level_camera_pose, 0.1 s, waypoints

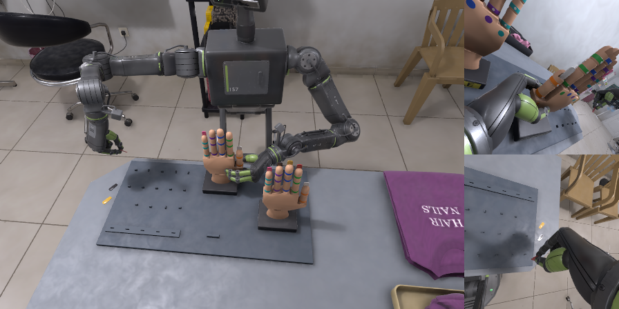R -403 717 666, 26 90 36, -52 44 -73, 0, tips 15 40 124, 17 52 126, 7 45 63, -10 43 56, -22 42 51. L -36 768 619, -98 15 11, 11 1 99, 22, tips 15 -29 124, 25 -66 125, 6 -66 125, -11 -43 56, -22 -41 51. Base. Camera 871, -3 75 66, 100 4 0
R399679417526590536448544427000t500500500i500500500m500500500r500500500l500500500 L491692405402515511511501599022t500500500i500500500m500500500r500500500l500500500 B500500500

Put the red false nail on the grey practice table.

R387694418533586539444551435000t503511496i501488495 L491693405402515512512501599007t500472489i497517494m499517493
